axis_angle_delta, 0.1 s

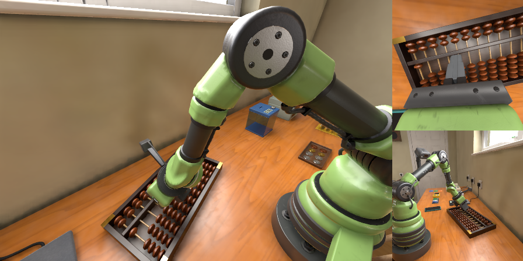R 308 227 72, 54 4 -84, 25 -96 12, 0. Camera 66 321 425, 62 -55 -56, -66 -75 0

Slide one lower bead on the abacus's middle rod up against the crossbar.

position: 0.1 -3.4 -0.6; rotation: -1.00 -0.06 0.00 0.7
